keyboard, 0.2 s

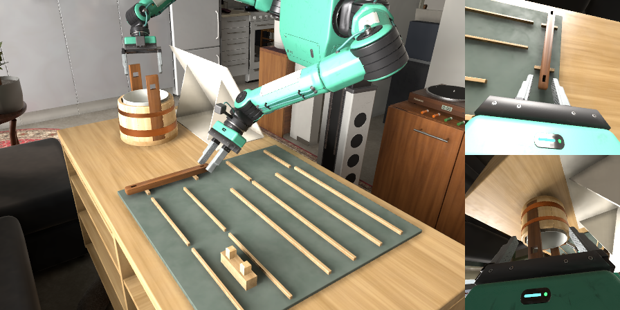R -324 345 1351, 11 85 -51, 98 0 21, 110. L -73 503 930, -60 71 -38, -53 0 85, 40. Base. Camera 541, 0 45 89, 100 0 0

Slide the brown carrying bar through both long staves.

L> f4 s2
